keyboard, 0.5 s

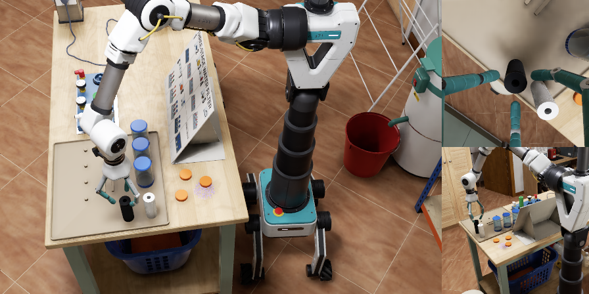R -288 1433 934, 0 100 0, 93 0 38, 51, tips 0 -32 199, 28 16 199, -28 16 199. Base. Camera 2414, 1 78 62, 100 -1 0

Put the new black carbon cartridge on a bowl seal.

> a1 f18
